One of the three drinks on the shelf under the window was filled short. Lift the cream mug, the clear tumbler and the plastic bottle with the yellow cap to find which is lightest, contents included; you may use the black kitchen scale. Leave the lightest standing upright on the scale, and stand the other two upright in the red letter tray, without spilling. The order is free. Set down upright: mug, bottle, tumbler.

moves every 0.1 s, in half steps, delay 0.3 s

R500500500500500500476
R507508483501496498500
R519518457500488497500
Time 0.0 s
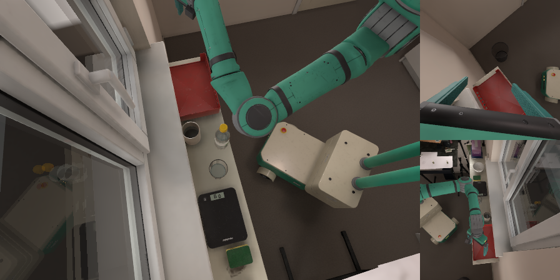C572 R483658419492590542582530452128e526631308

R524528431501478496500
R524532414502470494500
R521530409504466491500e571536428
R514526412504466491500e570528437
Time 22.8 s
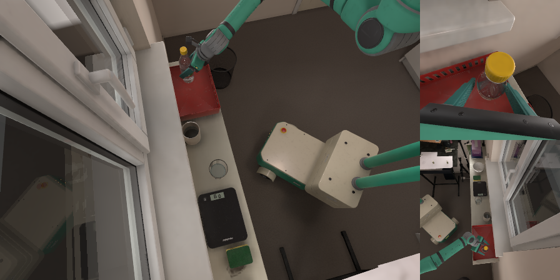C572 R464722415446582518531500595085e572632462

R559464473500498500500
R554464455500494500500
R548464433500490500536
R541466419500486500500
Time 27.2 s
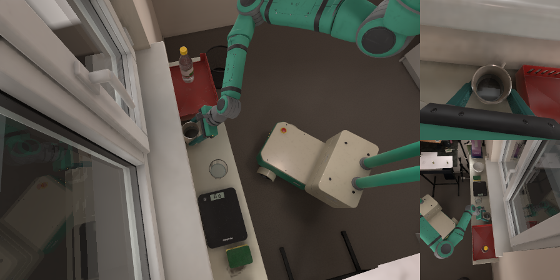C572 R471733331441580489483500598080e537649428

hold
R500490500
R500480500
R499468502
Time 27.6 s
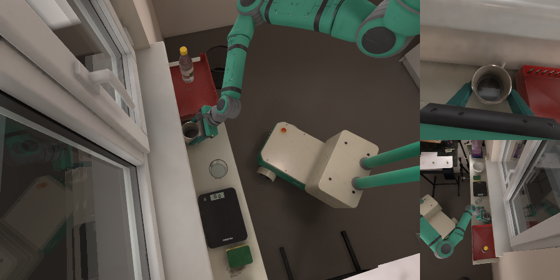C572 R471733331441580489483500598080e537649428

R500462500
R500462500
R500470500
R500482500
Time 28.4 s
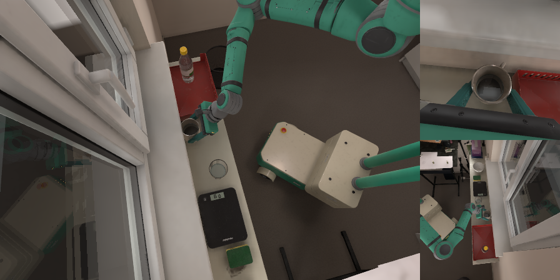C572 R471724331441580489482500598080e536643430

R536468491
R556454483500502500500
R572446475500504500500
R578440462500504500500
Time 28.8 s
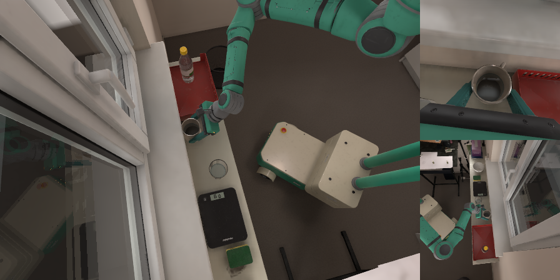C572 R474722330441580489483500598080e536643430

R575440450500504500500
R568442433500504500500
R557448420500504500500
R543456408500506500500
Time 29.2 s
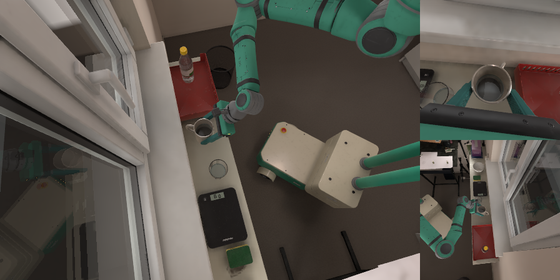C572 R488711324441580491485500599080e534642428

R534464401500506500500
R524474394502506501500
R519484391499504502500e458494367
R515494390499504502500e458454367
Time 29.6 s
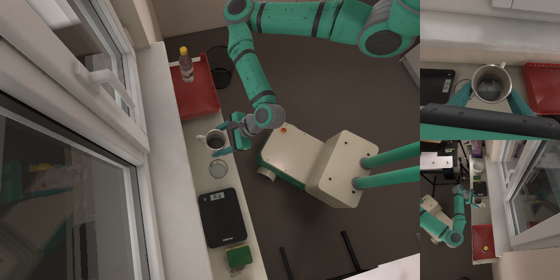C572 R499701307441580493489500599080e523643410

R509500391499506502500e466444368
R506508391500506500500e483476375
R507516394500504500500e501508385
R508526395499504502500e511520392
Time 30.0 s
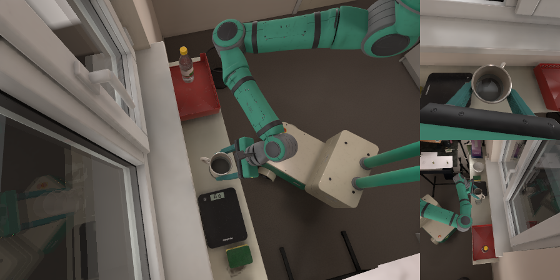C572 R503698284440580496493500600080e513640381

R507534397499504502500e517520397
R508542400497504500500e522522403
R509548405
R511554412499502502500
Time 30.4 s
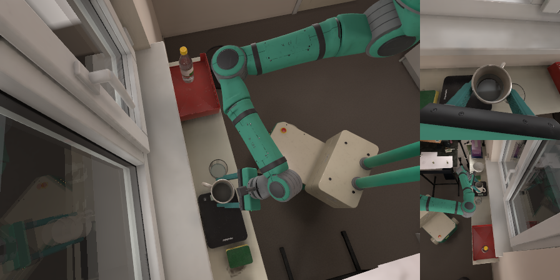C572 R504703261440580499498499600080e512639355

R510560421
R510558438
R509550457
R506540477
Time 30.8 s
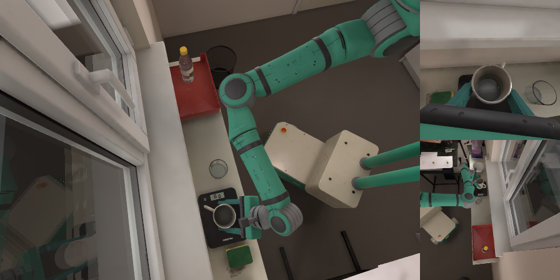C572 R506715241440580501501500600080e518645334

R503530492
R499520502
R499512502
hold
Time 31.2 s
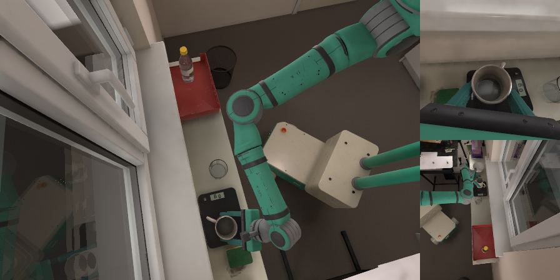C572 R507725232439580500501500600080e524650324

R500502500500500500514
R500500500500500500513
hold
hold
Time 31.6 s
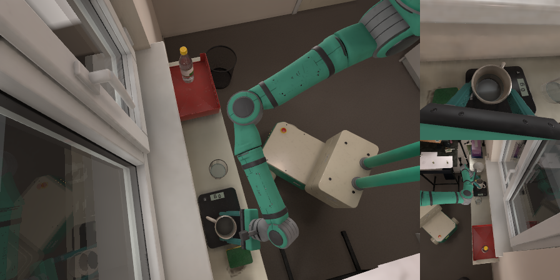C572 R507728232439580500500500600080e525652324

hold
hold
R502502501500500500460
R502500501500500500460
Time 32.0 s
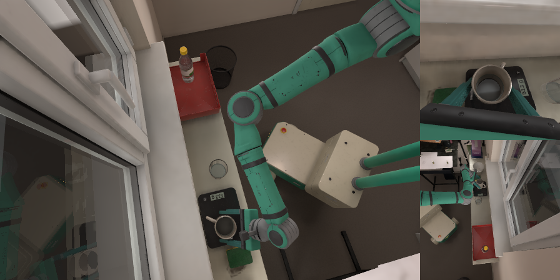C572 R507728232439580500500500600093e525652324

R500500500500500500490
R500500500500500500490
R500496500500500500490
R500488500
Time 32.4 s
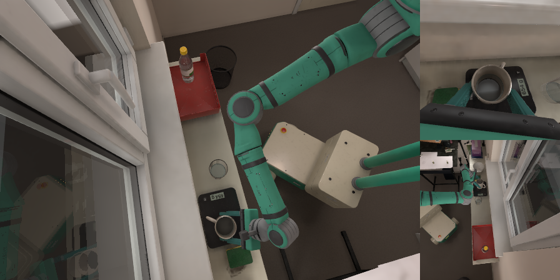C572 R507728232439580500500500600080e525652324

R500474500
R500464500
R500460500e491476499
R499466502e491478499
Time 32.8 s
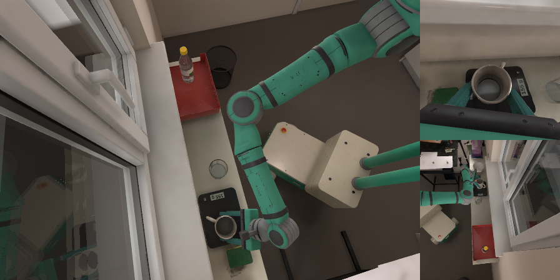C572 R507727233440580500500500600080e524652324

R500476500
R500488500
hold
hold
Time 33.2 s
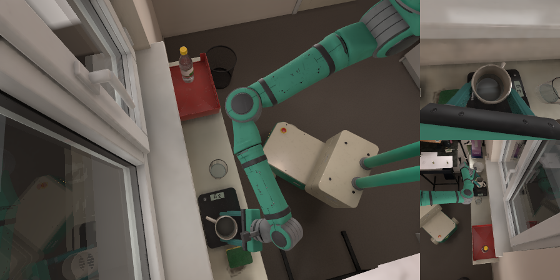C572 R507720233440580500500500600080e523648324

R498480516
R496464537
R490450562500502500500
R489446581
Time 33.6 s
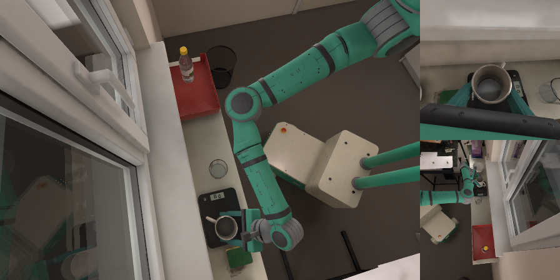C572 R507719233440580500500500600080e523648324

R484446594
R482452600500504500500
R482458605e471454592
R479462608503504500500e471434592
